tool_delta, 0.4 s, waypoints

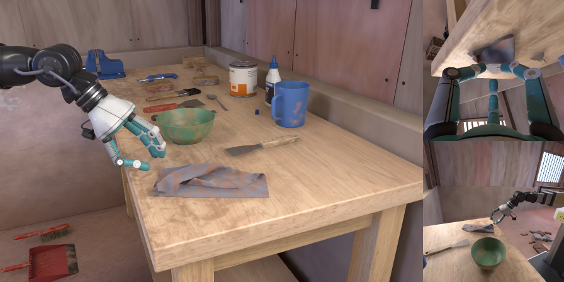R -130 308 649, 63 78 0, 63 -51 59, 30, tips 0 -24 146, 20 12 146, -20 11 146. Camera 378, -1 39 92, 100 3 0

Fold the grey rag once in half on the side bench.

R518545537507509521504t500498501i502501501m498501501
